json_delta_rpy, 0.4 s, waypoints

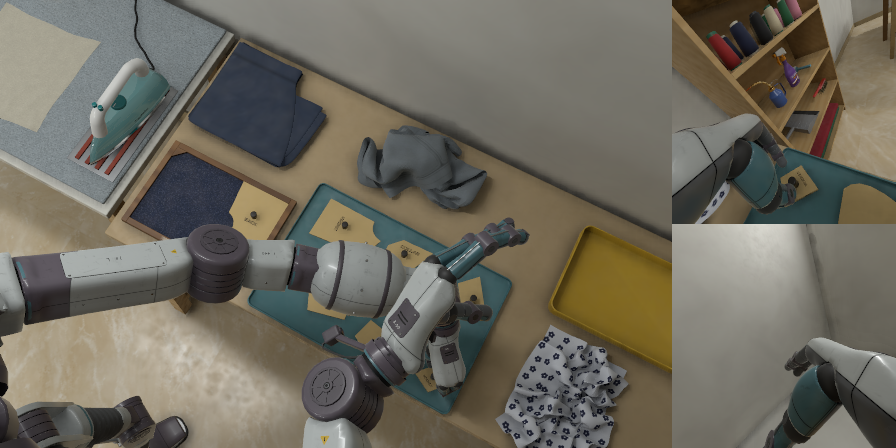R 721 -222 1574, 94 -15 -31, 35 39 85, 119, tips 21 -14 152, 30 130 154, 6 130 154. L 734 -244 860, -1 -1 -100, 17 98 -1, 16, tips 21 -32 153, 23 -84 155, 8 -54 93. Camera 395 -351 2489, 19 30 -93, 86 -52 1

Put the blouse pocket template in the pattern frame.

{"right": {"position": {"x": 0.6, "y": 1.9, "z": 1.2}, "rotation": {"roll": -0.1, "pitch": -0.5, "yaw": 0.0}, "thumb": {"thumb_x": -0.1, "thumb_y": 0.1, "thumb_z": 0.0}, "index": {"index_x": 0.1, "index_y": -0.1, "index_z": 0.0}, "middle": {"middle_x": 0.0, "middle_y": -0.1, "middle_z": 0.0}}, "left": {"position": {"x": 2.7, "y": 1.5, "z": -5.0}, "rotation": {"roll": 0.0, "pitch": -0.6, "yaw": 0.2}, "thumb": {"thumb_x": 0.0, "thumb_y": -0.1, "thumb_z": 0.0}, "index": {"index_x": -0.5, "index_y": 0.4, "index_z": 0.0}, "middle": {"middle_x": 0.0, "middle_y": -0.1, "middle_z": 0.2}}}
